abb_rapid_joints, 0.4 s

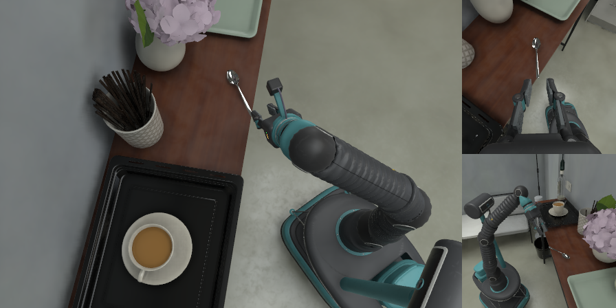R joints -42 5 47 -31 99 39, 472 212 1104, 63 -11 -77, -17 -98 0, 28. Torso joints 145. Camera 256 455 1909, 22 -15 -96, -57 -82 0
MoveAbsJ [-42.0,5.3,46.9,-30.9,99.1,38.9], vmax, fine, tool0;
g_MoveTo 27.8;
Set_torso [144.6];

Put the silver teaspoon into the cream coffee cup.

MoveAbsJ [-39.0,3.7,55.0,-29.1,92.1,40.1], vmax, fine, tool0;
